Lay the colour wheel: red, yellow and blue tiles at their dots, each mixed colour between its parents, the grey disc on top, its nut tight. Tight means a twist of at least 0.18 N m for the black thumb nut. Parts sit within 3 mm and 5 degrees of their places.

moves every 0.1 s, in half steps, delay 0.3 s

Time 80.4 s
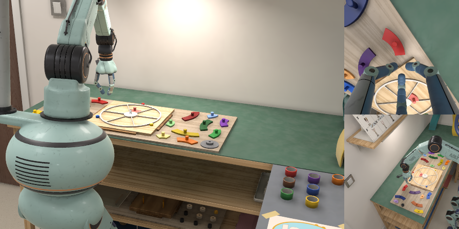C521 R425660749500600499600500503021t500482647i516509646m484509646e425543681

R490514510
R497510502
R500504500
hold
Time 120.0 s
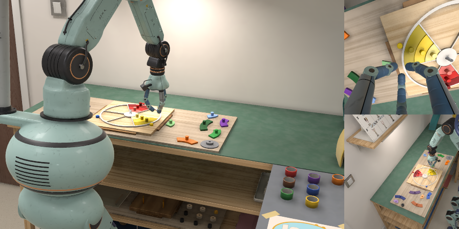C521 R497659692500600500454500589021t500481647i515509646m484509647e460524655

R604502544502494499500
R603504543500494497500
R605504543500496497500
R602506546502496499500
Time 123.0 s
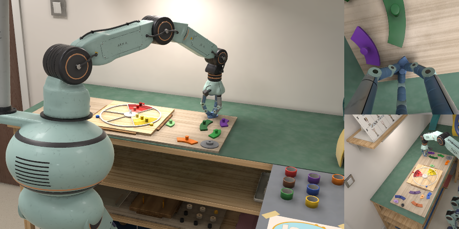C521 R548671713500600500446500584010t500488648i512507648m489507647e488572662

R487460500500506500500t500512494i486492491m514492491
R470456497500516500500
R448458494500530500500
R423466491500544500500
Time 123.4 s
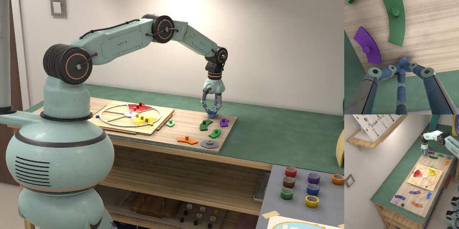C521 R548667713500600500447500585007t500489646i511506646m490505646e487567662

R402480489500554500500
R389492486498560501500
R388498484498562501500
R389500486498564501500
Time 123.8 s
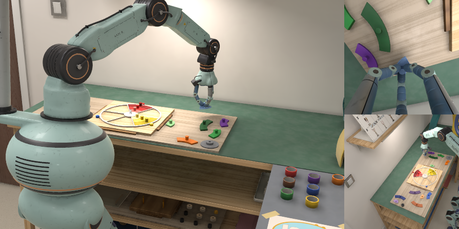C521 R531659711501600501477499597007t500489646i511507646m490505646e478548661

R386500489498564501500
R386500489500564503500
R385500487501564502500
R386500486501564502500
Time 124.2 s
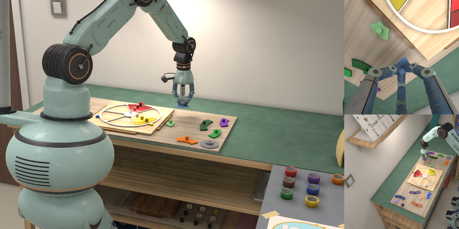C521 R509659709501600500519500598007t500489646i511507646m490505646e465535662

R386498486500566503500
R388498484498566501500
R388500484498564501500
R392500486500562503500
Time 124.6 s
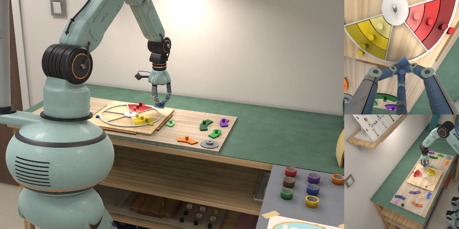C521 R484659706501600501563499578007t500489646i511507646m490505646e453526661

R400502488501558502500
R414506490501550502500
R440512493500536503500
R465518497498520501500
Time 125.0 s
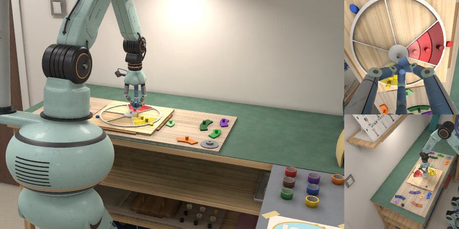C521 R459658704501600500592499540007t500489646i511507646m490505646e442521661

R483522498500510500500
R494524499
R500518500
R501512502
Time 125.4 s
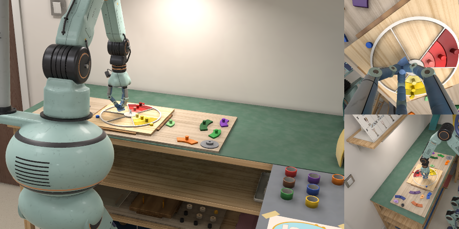C521 R448662702501600500598499518007t500489646i511507646m490505646e438522663

R500506500
hold
hold
hold
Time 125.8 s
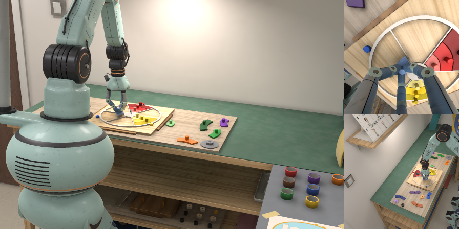C521 R447665702500600500599500517007t500489646i511507646m490505646e438524665

R500504500498494501500
R500506500498490501500i488491492m514493492
R501510502
R501512502
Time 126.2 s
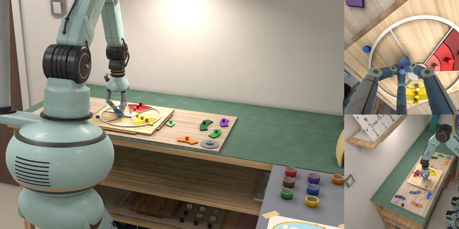C521 R447666702500600500598500520007t500489646i511507646m490505646e438525665

R501510502
R504506502
hold
hold
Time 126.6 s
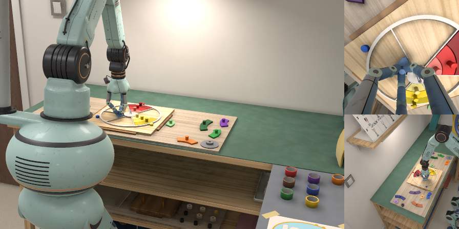C521 R448668702500600499598500521007t500489646i511506646m490505646e439526667

hold
Rt500505497i493495496m507497496
R500502500t500499500i499500500m501500500
Rt500498500i502501500m498501500
Rt500496500i504502500m496502500
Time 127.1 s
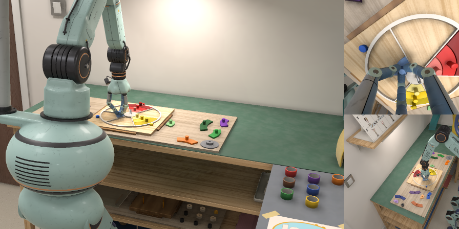C521 R448668703500600500598500521008t500489646i511506646m490505646e439527667

Rt500496500i504502500
R500498500m497502500
R500484500
R500468500t500499500
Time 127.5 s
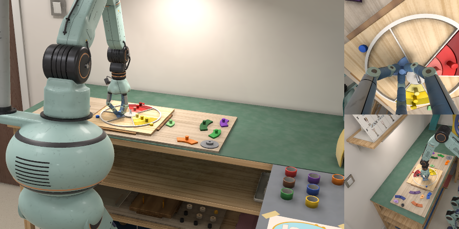C521 R448668703500600500598500521014t500485646i513508645m487507646e439527667

R490458497t500498500m499501500
R475458494m499501501
R450474487500502500500
R427492483500506500500t500499501
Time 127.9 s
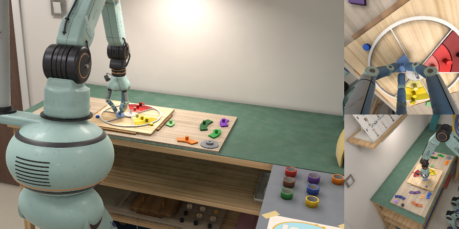C521 R447662702500600500598500521018t500483646i515509646m485508646e438522663

R410502478500508500500
R401502475500508500500
R395502474500506500500
R397502473500506503500
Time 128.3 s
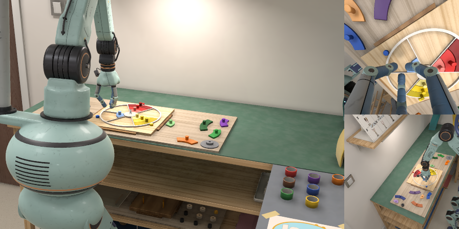C521 R432659699500600500598500517020t500481647i515509646m484509647e430518661

R406508476500508503500
R420514480
R442518486498504501500
R466518491
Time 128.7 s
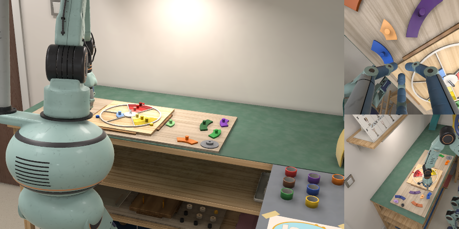C521 R410660694501600500599499512020t500481647i515509646m484509647e418517660

R485514494501502502500
R496510498
hold
hold
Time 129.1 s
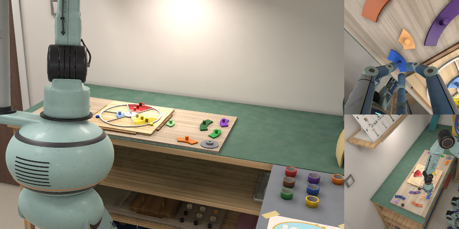C521 R401663691500600500600500510020t500481647i515509646m484509647e413520662

hold
R499504496
R498508494
R499510496
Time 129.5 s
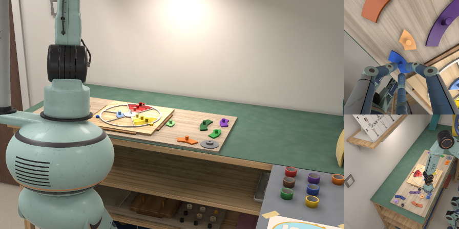C521 R401664691500600500600500510020t500481647i515509646m484509647e413520663

R500514497
R500520500
R500524500
R500520500
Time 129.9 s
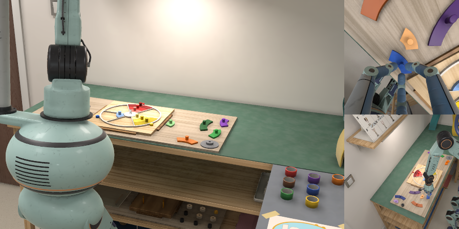C521 R401666690500600500600500510020t500481647i515509646m484509647e412521664

R500514500
hold
hold
hold
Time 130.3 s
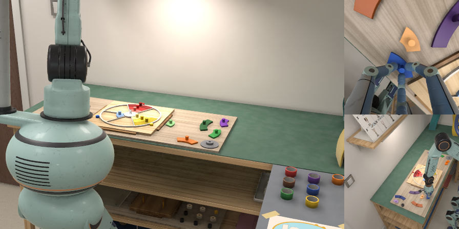C521 R401671690500600500600500510020t500481647i515509646m484509647e411525667

R500502500t500506500i497498501m505497500
hold
Rt500501500i496498501m505497500
R501502502i495497500m505497500
Rt500504499i496498498m504498498
R500502500t500510496i490495494m510495494
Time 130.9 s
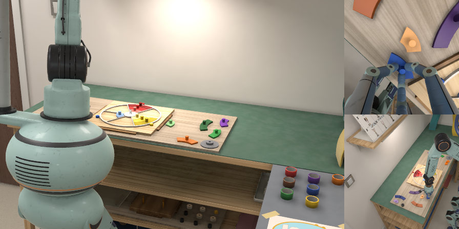C521 R401671690500600500600500510013t500485647i513507647m488506647e411525668

R500490500t500513494i485492490m515493490
R500474500500498500500m515493491
R504460502500492500500t500510495
R512454503500482500500
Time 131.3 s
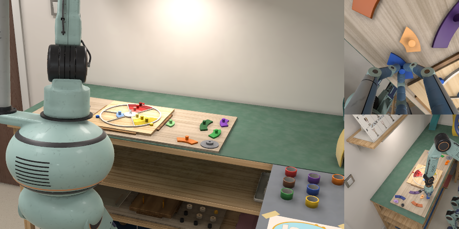C521 R401669691500600500599500510007t500489646i511505646m490505646e412524667

R524458505500464500500
R534466509500448500500
R542482513497434500500
R548496514499426498500
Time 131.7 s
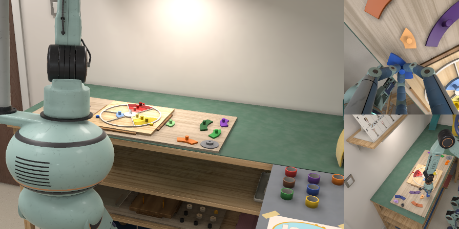C521 R405660691500600501595500530007t500489646i511505646m490505646e415518660

R549500515500424500500
R549500515500424500500
R550500513500422500500
R551500511500420500500
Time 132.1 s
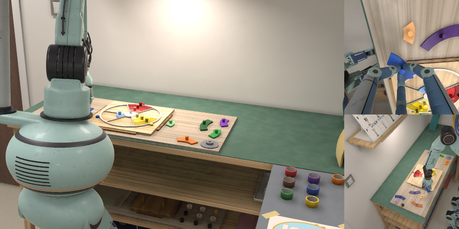C521 R415658694499600500565500576007t500489646i511505646m490505646e421516659

R551500514502422499500
R549500515502422499500
R548500514499424498500
R548500514499424498500
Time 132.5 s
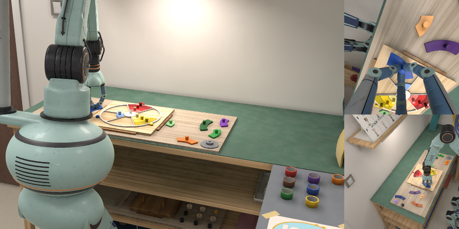C521 R425658697499600500518500598007t500489646i511505646m490505646e426517660

R545502513502430499500i486494492m514494492
R540506510502440499500
R528512507500458500500
R516518505499474498500
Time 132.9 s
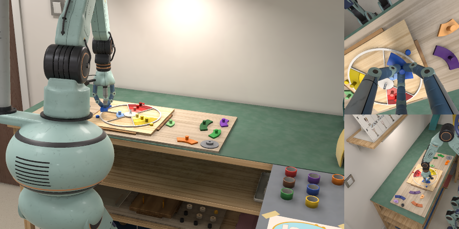C521 R436659700500600500463500593007t500489646i511505646m490505646e432518660

R507522502500488497500
R501522502
R500518500500500500500
R500512500
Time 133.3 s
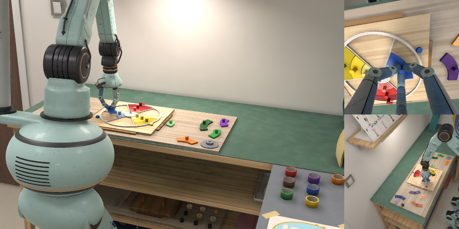C521 R440662701500600500443500582007t500489646i511506646m490505646e434521663

R500506500
hold
hold
R500504500
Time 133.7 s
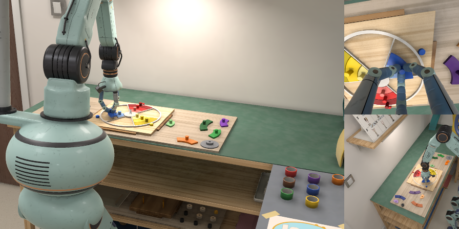C521 R440665701500600500443500582007t500489646i511506646m490505646e434523665

R500508500
R500512500i485495492m515495492
R503512500
R504508499
R506506501
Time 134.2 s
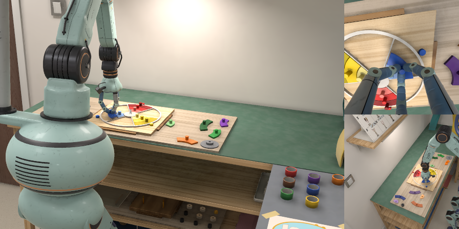C521 R440666701500600500443500582007t500489646i511506646m490505646e435525666

hold
hold
R500502500500502500500
hold
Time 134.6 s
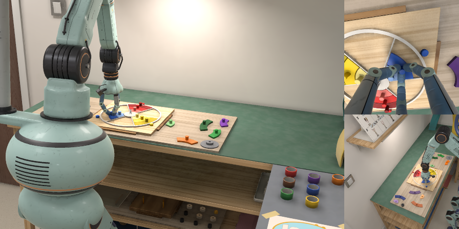C521 R441668701500600500443500582007t500489646i511506646m490505646e435526667

R500502500500500500500t500507496i489496494m511496494
Rt500502499i496499498m504499498
R500504500t500499500i501501500m499500500
Rt500497500i503502500m497502500
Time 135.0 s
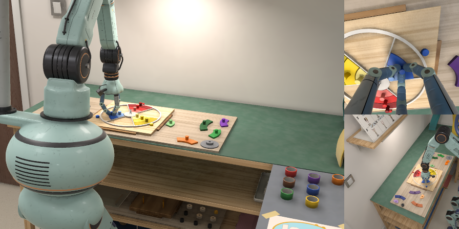C521 R441668701500600500444500583008t500489646i512506646m490505646e435526667

Rt500495500i504502500m496502500
hold
R500500500m497502501
R500484500t500497501i503502501m497502501
R498466501500502500500i501501501
R490458507500508500500
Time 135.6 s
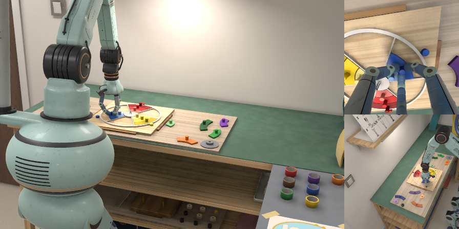C521 R441668701500600500444500583016t500484645i515508645m486507646e435526667

R480456520500518500500t500499501
R464474542500534500500t500499501m499501501
R447492563500550500500
R435500577498564501500t500499500
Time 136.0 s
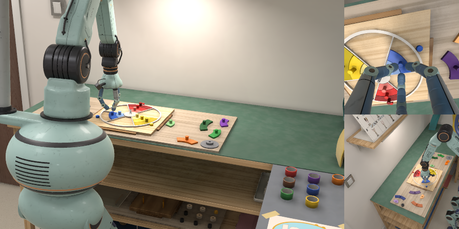C521 R438659704500600500453500588019t500483646i516509646m485508646e433520662

R426500584500572500500
R421500588500576500500
R424500588501576502500
R424500588501574502500
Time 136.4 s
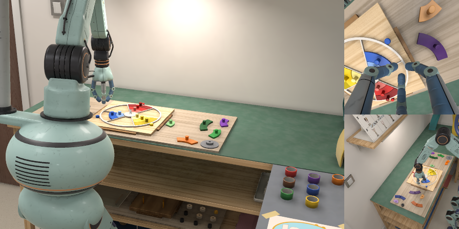C521 R425659719501600499493501600021t500482647i516509646m484509647e426526669

R421500588503576500500
R419502589503576500500
R424506585501572502500
R429510579501568502500
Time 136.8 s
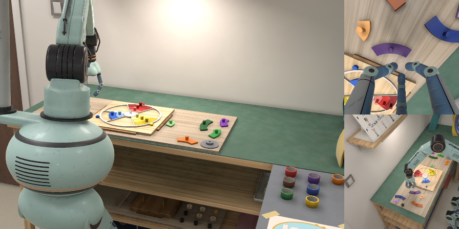C521 R406659741501600499555500583021t500481647i516509646m484509647e417536677

R441514567503558500500
R458518547503542500500
R476520528501526502500
R490516513501512502500
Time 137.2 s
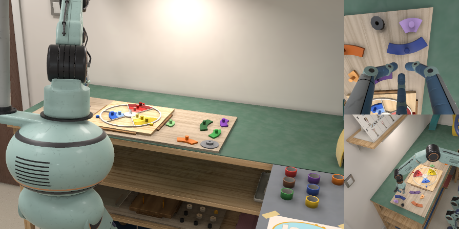C521 R393660756500600499585500552021t500481647i516509646m484509647e408552685

R498510504
hold
hold
hold
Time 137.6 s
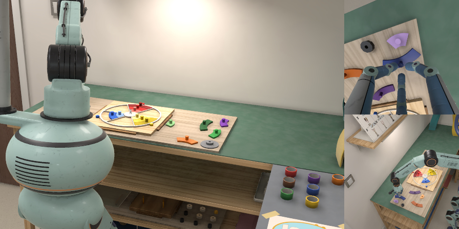C521 R389664760500600499591501541021t500481647i516509646m484509647e406558687

R500512497
R501522494
R499526496
R499526498
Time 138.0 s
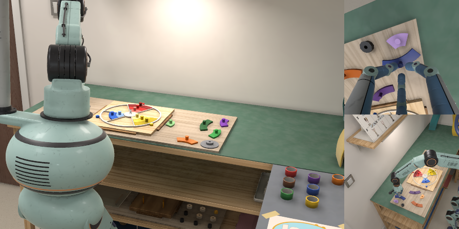C521 R389665760499600500591501542021t500481647i516509646m484509647e406558687

R500520500
R500514500
hold
hold
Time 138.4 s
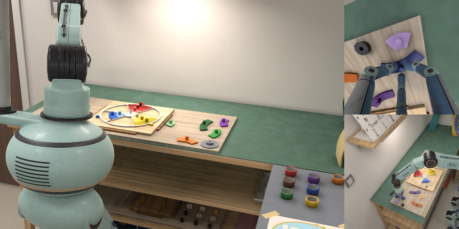C521 R389670759500600500591501542021t500481647i516509646m484509647e406561688

hold
R500502500t500505500i496498500m505497499
hold
Rt500505500i496498500m505498500
Rt500505500i496498500m504498500
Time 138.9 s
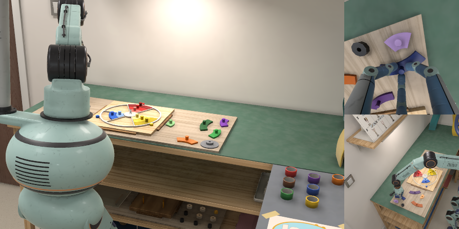C521 R389671759500600500591500542016t500484647i514508646m486508646e406562688

Rt500505500i496498500m499500500
R500500500t500501499i499500499m502499499
R500490500t500505497i493496496m508495496
R502474499t500509495i488493493m514492492
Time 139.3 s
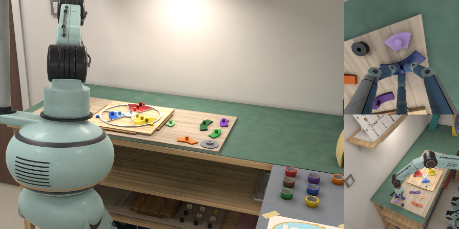C521 R389671759499600500591501542011t500488647i511507647m487507647e406562688

R504460495502492499500t500512494i486491491m516491490
R507454490500482500500m515492491
R516456481499464498500
R524464472499448498500i486493492m514492492
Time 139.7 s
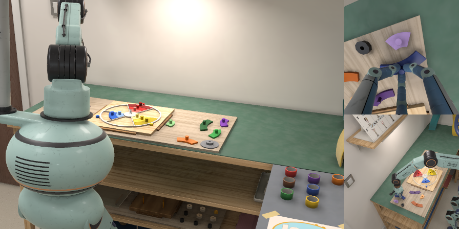C521 R390666759500600501590500544008t500489646i510506646m490506646e406557687

R528480461500436500500
R530494457498426501500
R533500455498422501500
R535500456500422500500
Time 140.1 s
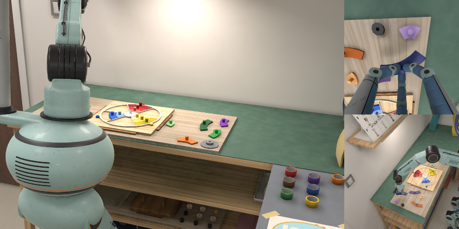C521 R394658753500600501568499573007t500489646i510506646m490506646e409547682

R533500457499424498500
R532500456499424498500
R532500456500424500500
R533500457500424500500
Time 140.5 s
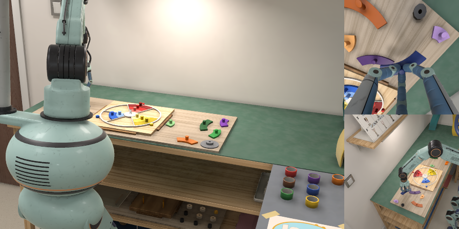C521 R402658743500600500515500599007t500489646i510506646m490506646e413539678

R533500455499422498500
R532498456499422498500
R532500456499422498500
R532502456499422498500
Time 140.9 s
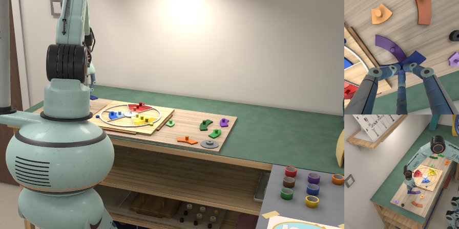C521 R409658733500600501458499591007t500489646i510506646m490506646e417532674

R532500456498424501500
R533498455498424501500
R533498455499424498500
R533500455499422498500
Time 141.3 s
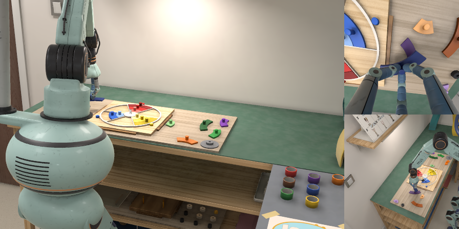C521 R417658722499600500410499544007t500489646i510506646m490506646e421527670

R532500456500422500500
R532500456500424500500
R533500455499422498500
R533500457499424498500
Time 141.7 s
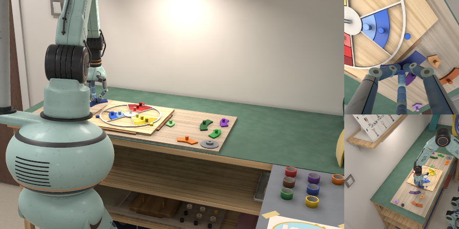C521 R424658712499600500401500487007t500489646i510506646m490506646e425523666

R530502460500432500500
R525506466500442500500
R519512476499456498500
R509518486499474498500
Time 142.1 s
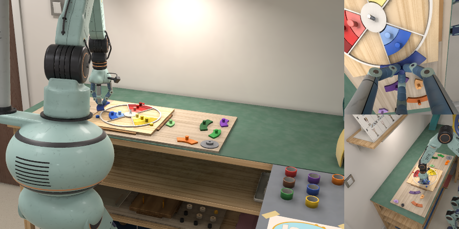C521 R430659703500600500418500442007t500489646i510506646m490506646e429519662

R504522495
R502522499500498500500
R500518500
R500512500
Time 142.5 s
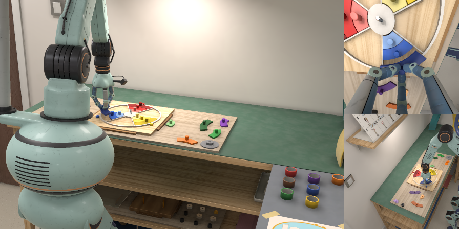C521 R432663700500600500434500425007t500489646i510506646m490506646e430521663

R500506500
hold
hold
R502504499500502500500m513491492
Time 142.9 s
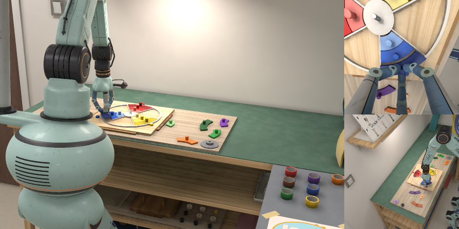C521 R432665700500600500434500425007t500489646i510506646m490506646e430523665

R502508499500504500500
R500512500
R500512500
R500510500
R500506500
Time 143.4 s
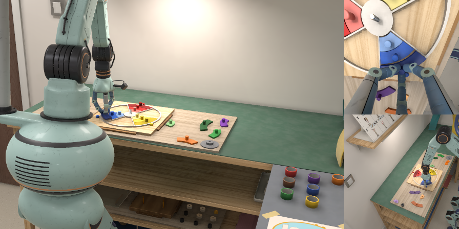C521 R433666699500600500432500426007t500489646i510506646m490506646e431524666

hold
R500502500
hold
hold
